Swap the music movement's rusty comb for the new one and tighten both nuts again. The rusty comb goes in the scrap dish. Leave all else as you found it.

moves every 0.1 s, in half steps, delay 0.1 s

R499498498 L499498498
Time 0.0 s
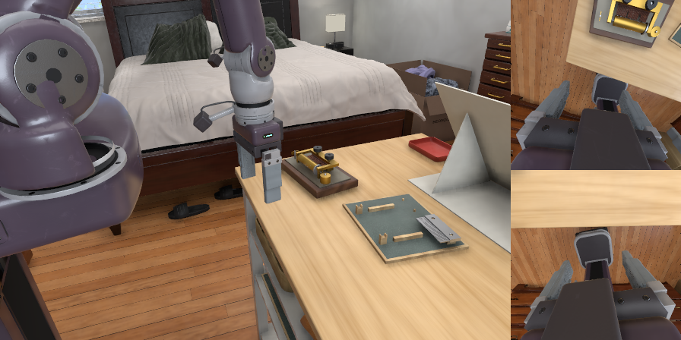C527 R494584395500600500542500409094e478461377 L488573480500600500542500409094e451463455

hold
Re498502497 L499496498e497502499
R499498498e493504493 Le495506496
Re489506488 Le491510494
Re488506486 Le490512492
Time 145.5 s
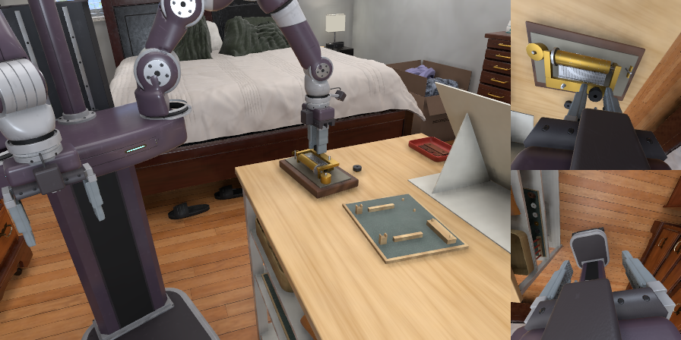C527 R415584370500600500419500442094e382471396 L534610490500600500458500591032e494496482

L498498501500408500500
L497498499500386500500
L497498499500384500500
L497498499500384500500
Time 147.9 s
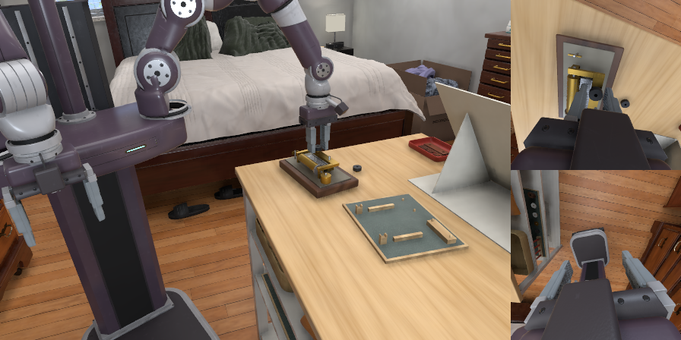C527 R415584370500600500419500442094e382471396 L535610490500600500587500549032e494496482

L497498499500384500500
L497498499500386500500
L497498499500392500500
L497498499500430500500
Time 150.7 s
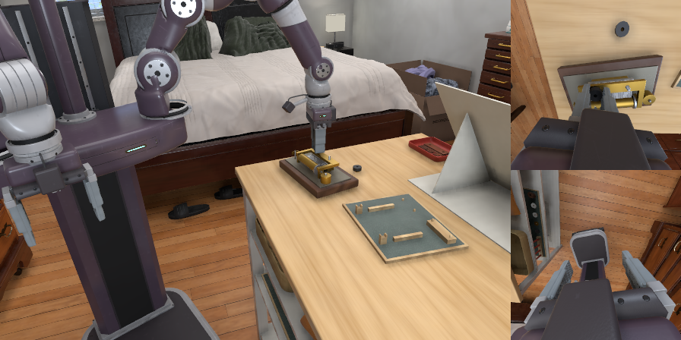C527 R415584370500600500419500442094e382471396 L535610490500600500500500400024e494496482

L494498499500616500500
L494498499500616500500
L494498499500616500500
L494498499500616500500
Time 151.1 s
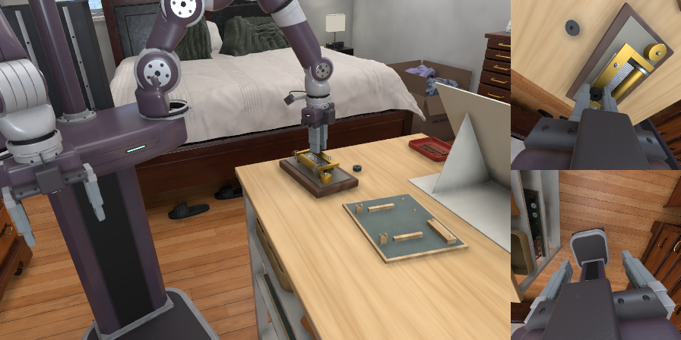C527 R415584370500600500419500442094e382471396 L535610490500600500425500433024e494496482

L494498499500616500500
L494498499500614500500
L496498498500614500500
L497498499500616500500
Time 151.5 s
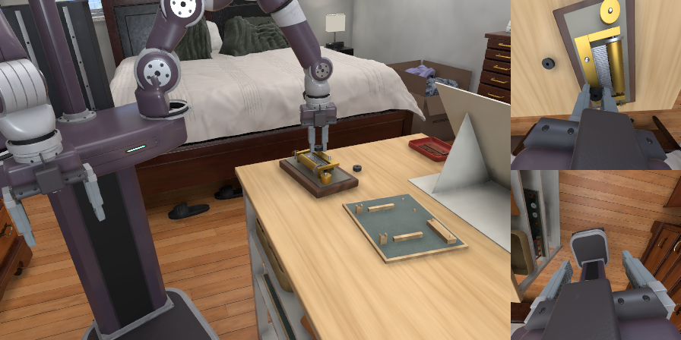C527 R415584370500600500419500442094e382471396 L535610490500600500402500520024e494496482

L497498499500616500500
L497498499500616500500
L497498499500608500515
L497498499500570500508
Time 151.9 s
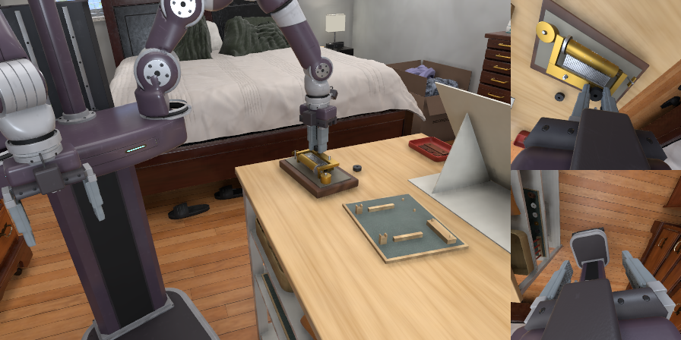C527 R415584370500600500419500442094e382471396 L534610490500600500448500585026e494496482

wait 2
L498498501
hold
L498498501500500500500
hold
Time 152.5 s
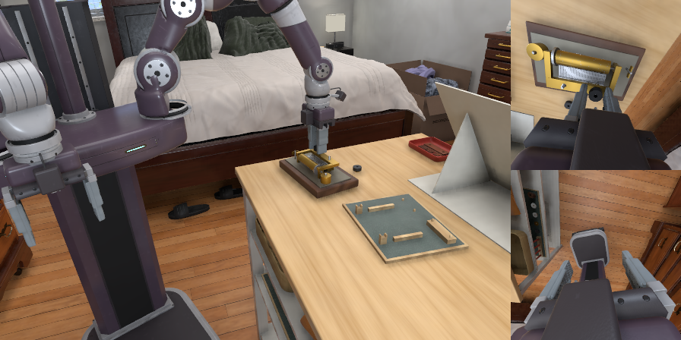C527 R415584370500600500419500442094e382471396 L534610490500600500459500591032e494496482

hold
L497498499500454500500
L497498499500408500500
L497498499500386500500
L498496501500384500500
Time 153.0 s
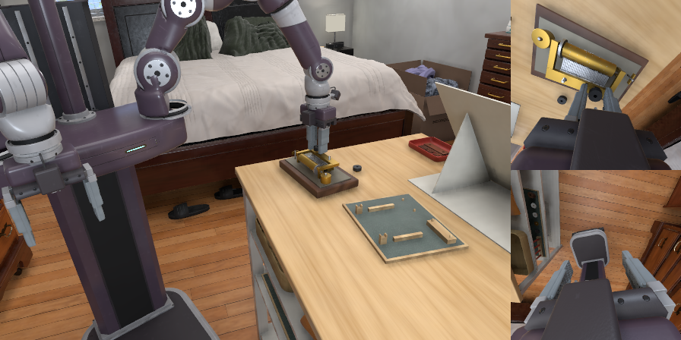C527 R415584370500600500419500442094e382471396 L534610490500600500433500574032e494496482

L498496501500384500500
L498498501500384500500
L497498499500384500500
L497498499500384500500
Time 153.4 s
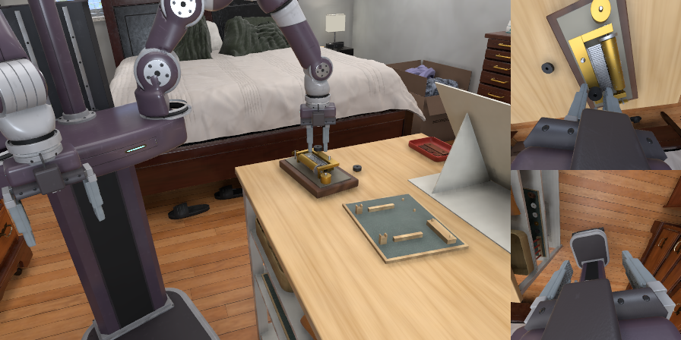C527 R415584370500600500419500442094e382471396 L534610491500600500400500499032e494496482

L497498499500384500500
L497500499500386500500
L497500499500386500500
L497498499500384500500
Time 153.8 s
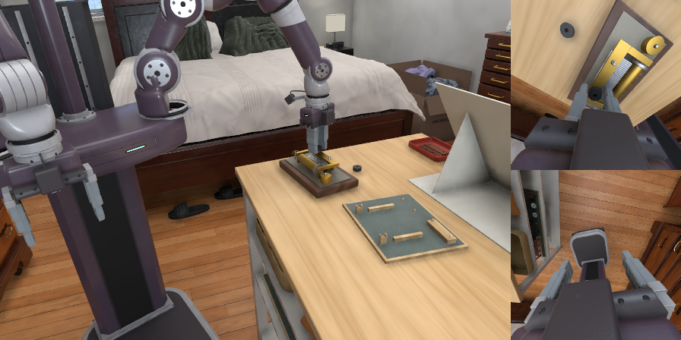C527 R415584370500600500419500442094e382471396 L534610490501600500441500419032e494496482

L497498499500384500500
L498498501498384501500
L498498501498384501500
L498496501500384500500
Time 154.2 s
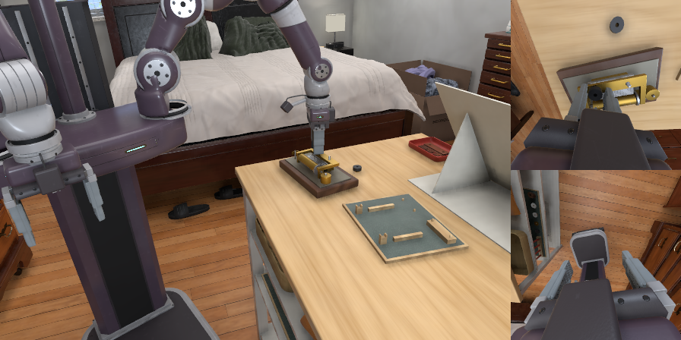C527 R415584370500600500419500442094e382471396 L534610490500600500511500401032e494496482

L497496499502386499500
L497496499500386500500
L499498498500384500500
L500498500500384500500
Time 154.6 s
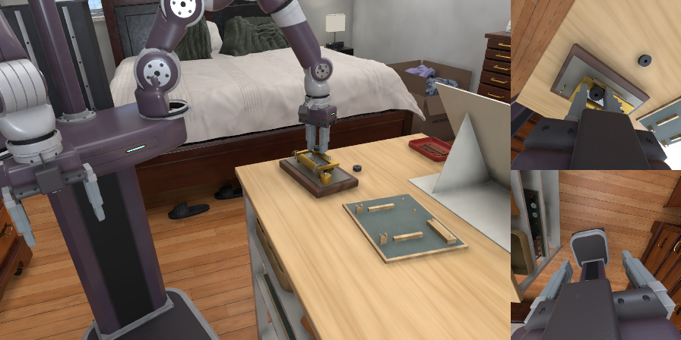C527 R415584370500600500419500442094e382471396 L534610490499600500586501449032e494496482

L499498498499384498500
L497498499499384498500
L497498499500384500500
L497498499500386500500
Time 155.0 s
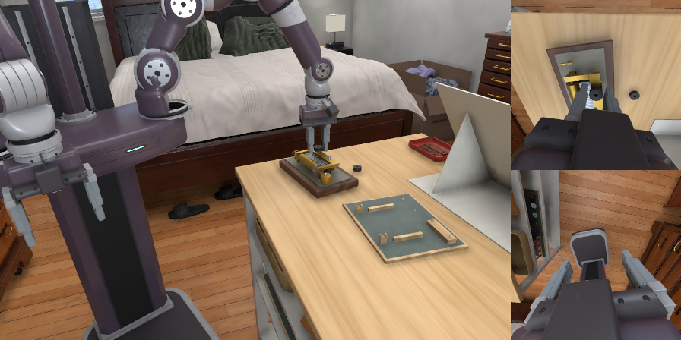C527 R415584370500600500419500442094e382471396 L534610490500600500595500531032e494496482

L500498500502386499500
L498498501502384499500
L497498499500384500500
L497498499500392500500
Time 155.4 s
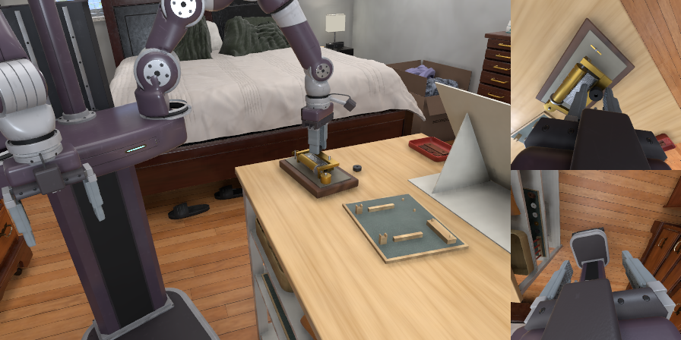C527 R415584370500600500419500442094e382471396 L534610490500600500551500586032e494496482

L498498501500430500500
hold
hold
L497498499500500500480
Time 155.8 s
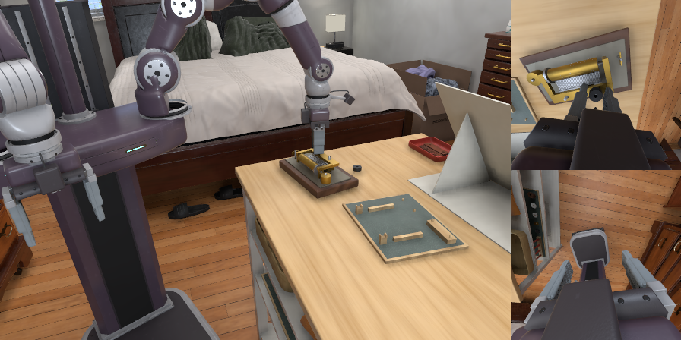C527 R415584370500600500419500442094e382471396 L534610490500600500501500600032e494496482

hold
hold
hold
L497498499500508500500
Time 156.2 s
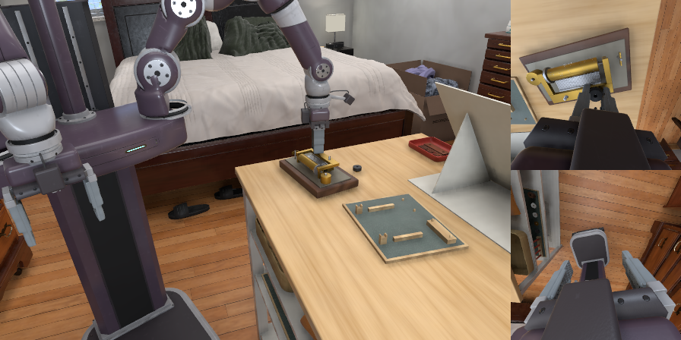C527 R415584370500600500419500442094e382471396 L534610490500600500501500600023e494496482

L497498499500548500500
L497498499500590500500
L497498499500610500500
L497498499500614500500
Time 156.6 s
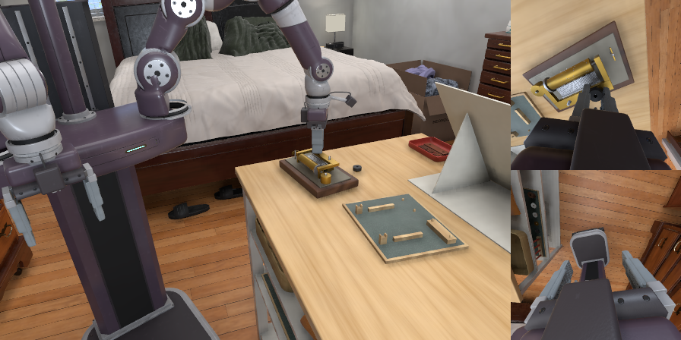C527 R415584370500600500419500442094e382471396 L534610491500600500542500591023e494496482

L496498498500616500500
L496498498500616500500
L496498498500616500500
L496498498500616500500
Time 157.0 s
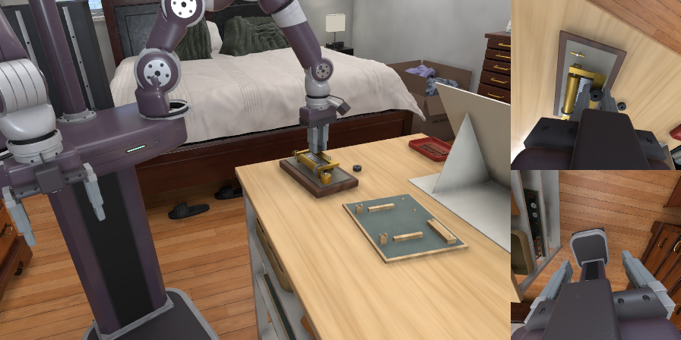C527 R415584370500600500419500442094e382471396 L535610491500600500595500530023e494496482

L496498498500616500500
L496498498500616500500
L496498498500616500500
L496498498498616501500
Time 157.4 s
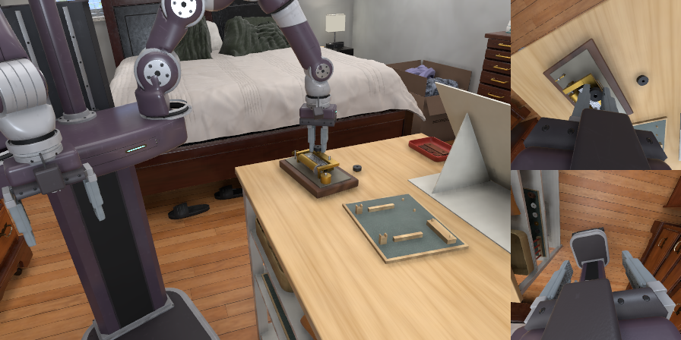C527 R415584370500600500419500442094e382471396 L535610491500600501591500458023e494496482

L496498498498616501500
L496498498500616500500
L496498498500614500500
L496496498500614500500
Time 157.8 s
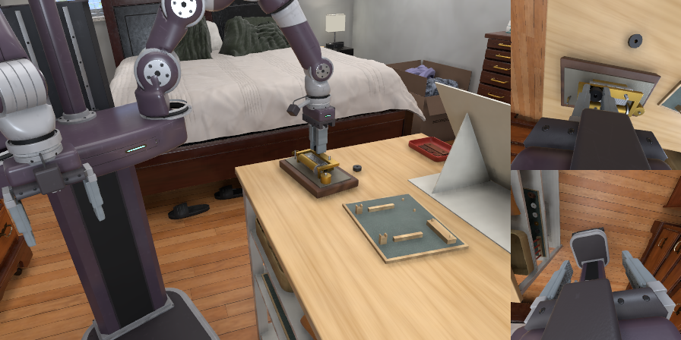C527 R415584370500600500419500442094e382471396 L535610490500600500530500405023e494496482

L494496499500616500500
L494496499501616502500
L494496499501616502500
L496498501500616500500
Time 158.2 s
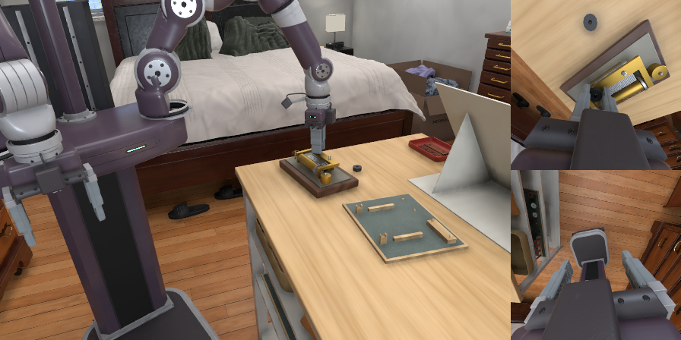C527 R415584370500600500419500442094e382471396 L535610490500600500449500414023e494496482

L496498501500616500500
L496498501500614500500
L496498501500614500500
L496498501500616500500
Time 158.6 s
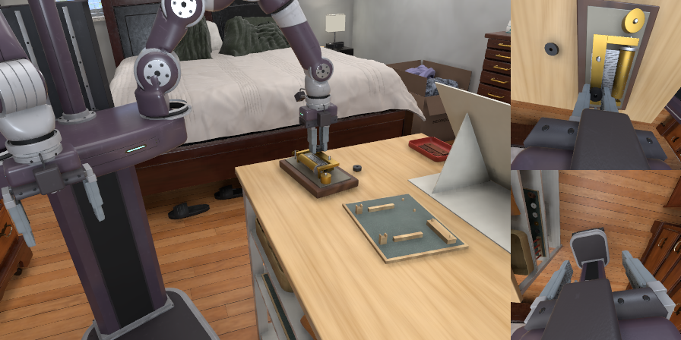C527 R415584370500600500419500442094e382471396 L535610490500600500402500479023e494497482

L496498501500616500500
L497498502500616500500
L498498501500616500500
L498498501500608500515
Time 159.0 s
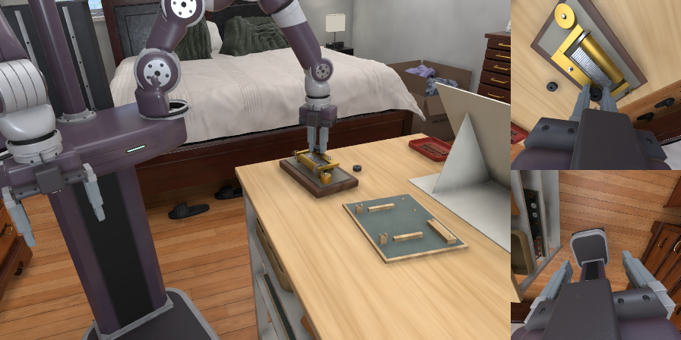C527 R415584370500600500419500442094e382471396 L534610490500600500419500559023e494497482

L498498501500568500509
L497498499500526500500
L497498499
hold
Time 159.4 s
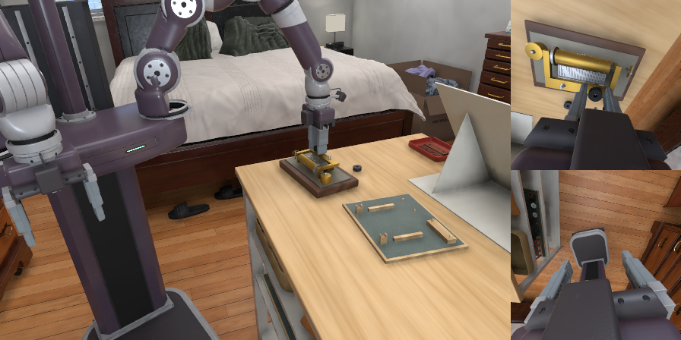C527 R415584370500600500419500442094e382471396 L534610490500600500459500591032e494497482

hold
L498498501500454500500
L498498501500408500500
L497498499500386500500
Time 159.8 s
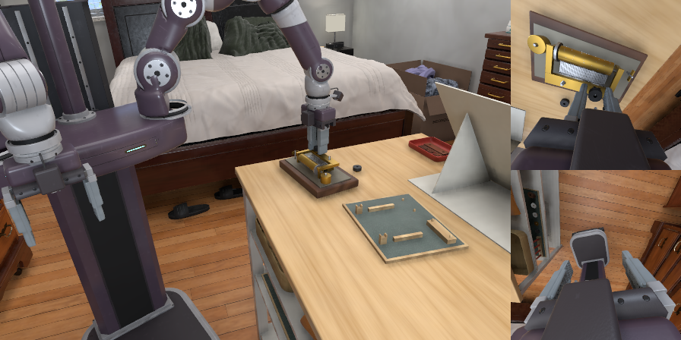C527 R415584370500600500419500442094e382471396 L534610491500600500440500580032e494497482

L497498499500384500500
L497498499500384500500
L498498501502384499500
L498498501500384500500
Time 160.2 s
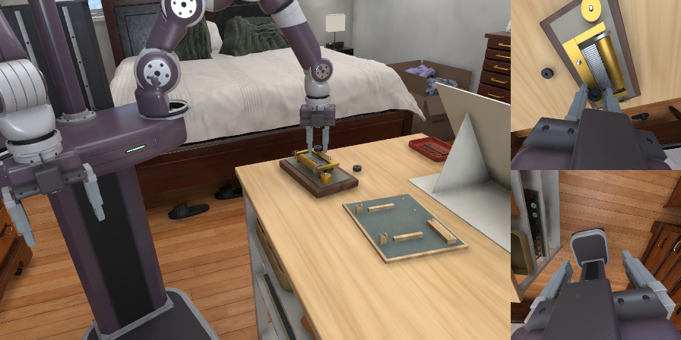C527 R415584370500600500419500442094e382471396 L534610491500600500400500499032e494497482

L497498499500386500500
L497496499500384500500
L497496499500384500500
L497498499500384500500
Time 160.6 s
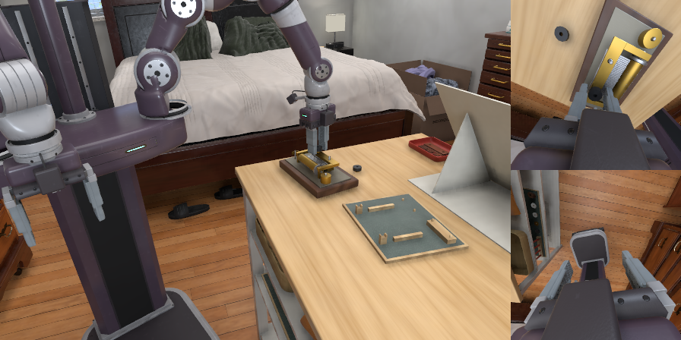C527 R415584370500600500419500442094e382471396 L534610490500600500426500433032e494497482

L497498499500386500500
L499498498500384500500
L500498500500384500500
L498498501500384500500
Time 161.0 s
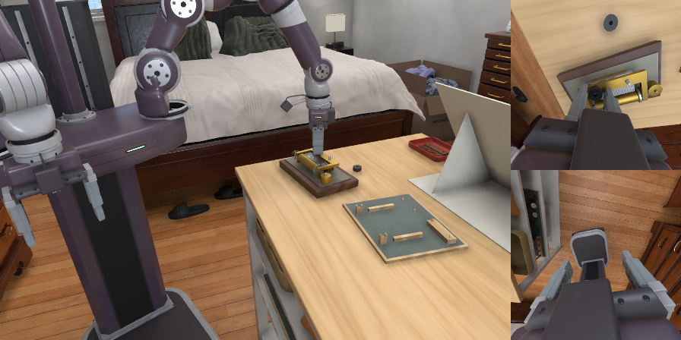C527 R415584370500600500419500442094e382471396 L534610490500600500511500401032e494497482

L497496499500386500500
L497496499500386500500
L497498499499384498500
L497498499499384498500
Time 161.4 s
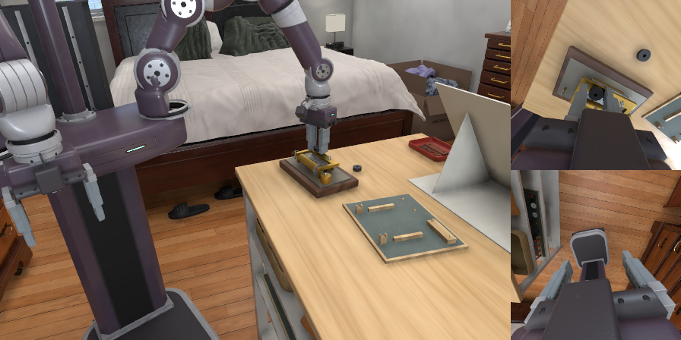C527 R415584370500600500419500442094e382471396 L534610490500600500581500441032e494497482

L497498499500384500500
L498496501500384500500
L498498501500384500500
L498498501500386500500
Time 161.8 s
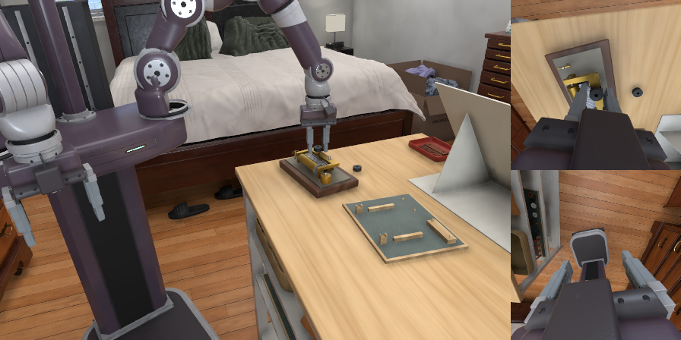C527 R415584370500600500419500442094e382471396 L534610490500600500599500510032e494497482

L497498499500386500500
L497496499502384499500
L497496499502384499500
L497496499500384500500
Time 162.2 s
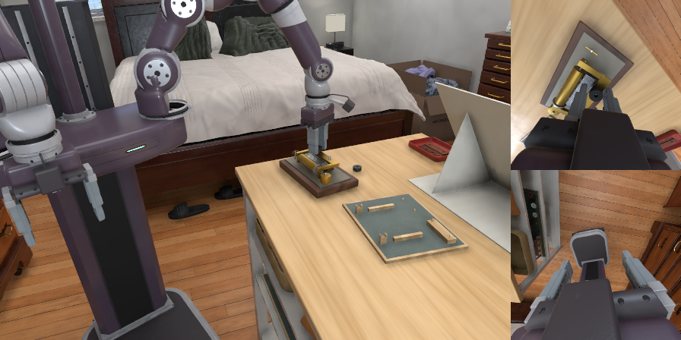C527 R415584370500600500419500442094e382471396 L534610490500600500551500586032e494496482

L497498499500392500500
L498498501500432500500
L498498501500474500500
hold
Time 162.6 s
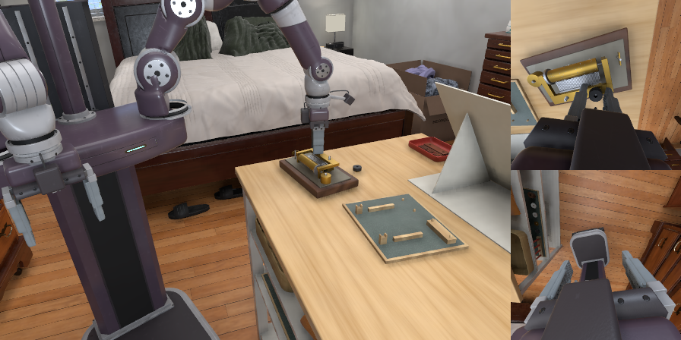C527 R415584370500600500419500442094e382471396 L534610490500600500502500600032e494496482

L497498499502500499480
hold
hold
hold
L497498499500508500500
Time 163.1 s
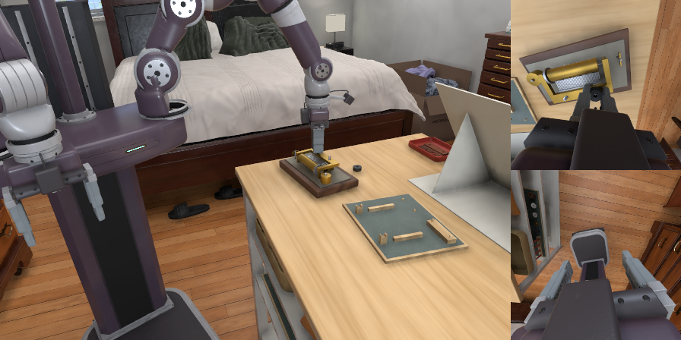C527 R415584370500600500419500442094e382471396 L534610490500600500501500600022e494496482

L497498499500546500500
L499498498500588500500
L499498498500612500500
L499498498500616500500
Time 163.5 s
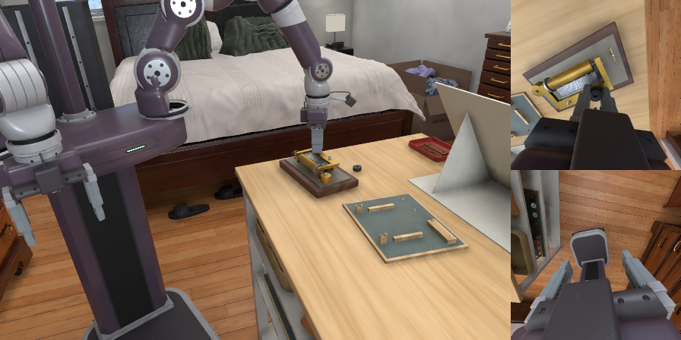C527 R415584370500600500419500442094e382471396 L534610491500600500532500595022e494496482

L499498498500616500500
L499498498500616500500
L498498497500616500500
L498498497500616500500
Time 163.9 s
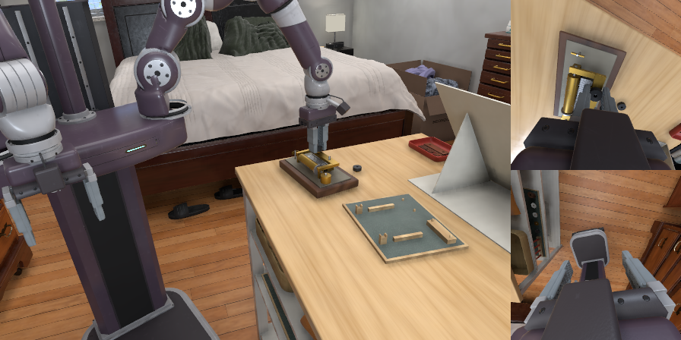C527 R415584370500600500419500442094e382471396 L534610491500600500592500539022e494496482

L496500498500616500500
L496500498501616502500
L495500496501616502500
L493500497501616502500
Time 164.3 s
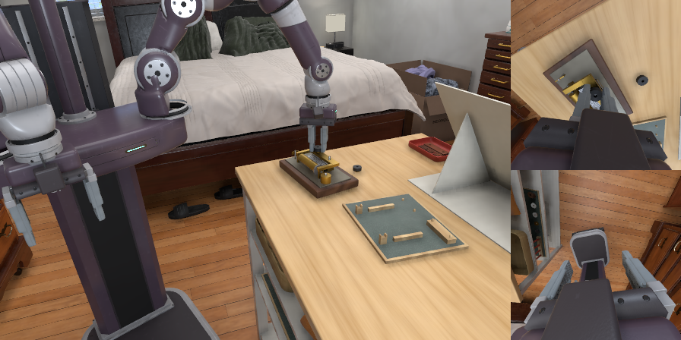C527 R415584370500600500419500442094e382471396 L535610491500600500591500458022e494496482

L493500497501616502500
L493498497501616502500
L493498497501614502500
L493498500501616502500
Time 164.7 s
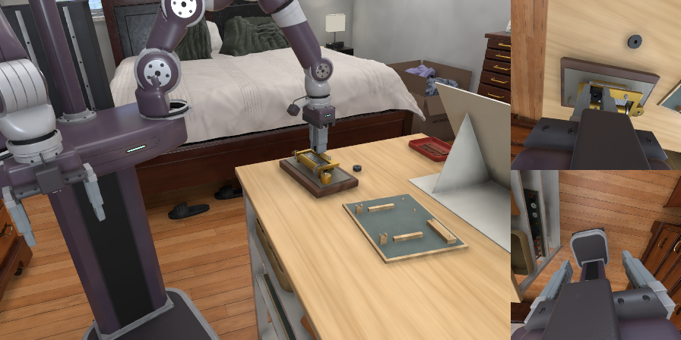C527 R415584370500600500419500442094e382471396 L535610491501600500530500405022e494496482

L493498500501616502500
L493498500501616502500
L494498502501616502500
L494498502501616502500
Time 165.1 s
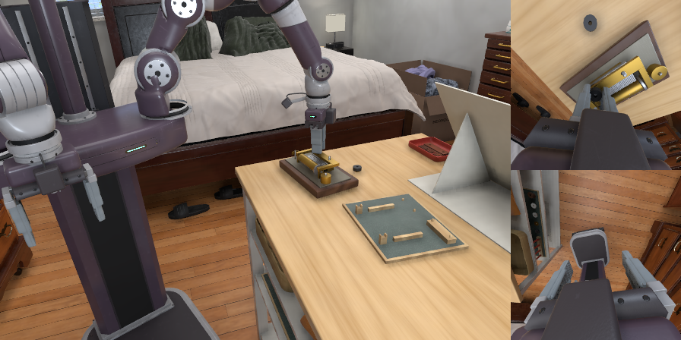C527 R415584370500600500419500442094e382471396 L535610490501600500450500414022e494496482

L494498502503616501500
L494498502502616499500
L495498503502616499500
L495500503502616499500
